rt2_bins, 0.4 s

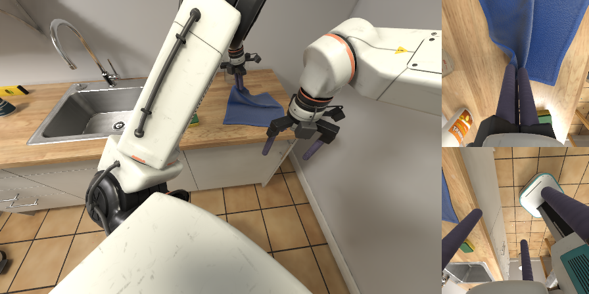R 432 53 1112, 0 0 -100, 0 -100 0, 116. L 707 385 1034, 17 -14 -98, -59 -81 1, 9. Camera 113 46 1474, 45 35 -82, 62 -79 0

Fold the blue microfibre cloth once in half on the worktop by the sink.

0 128 128 128 128 128 128 0 104 120 120 136 134 98 246
